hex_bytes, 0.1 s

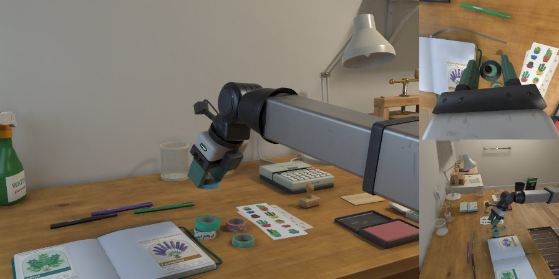R -10 256 842, -37 84 39, 73 0 69, 44. Camera 373, 0 21 98, 100 1 0

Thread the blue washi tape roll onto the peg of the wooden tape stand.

8738637CF7F880080C8AC
